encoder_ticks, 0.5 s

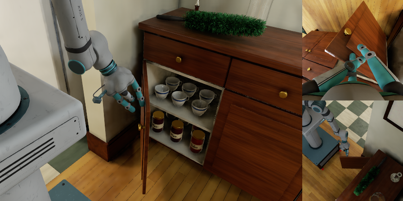R joints -24 19 69 79 -86 28 53, 519 73 589, 34 -36 -87, 60 79 -9, 39, tips 0 35 159, 20 18 190, -23 13 189. Camera -44 -371 1130, 68 45 -58, 58 -81 5
1774,2266,2831,2952,1065,2367,2653,39,0,35,159,20,18,190,-23,13,189

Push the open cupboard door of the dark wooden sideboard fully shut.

1925,2308,2872,2831,864,2368,2597,40,0,36,159,20,17,190,-23,12,190
